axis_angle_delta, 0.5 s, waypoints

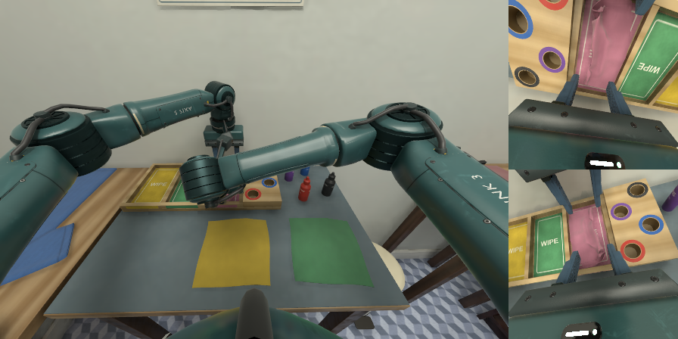R 463 81 79, 71 1 -70, 2 -100 0, 50. L 580 88 76, 4 0 -100, -3 100 0, 51. Base. Head 0 37. Camera 116 0 395, 80 0 -60, 0 -100 0

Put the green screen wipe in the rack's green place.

right position: -2.8 -2.1 2.7; rotation: -0.01 0.11 0.99 16.1; gripper: 4.5
left position: -1.9 1.5 2.5; rotation: 0.00 -0.01 1.00 15.7; gripper: 4.1
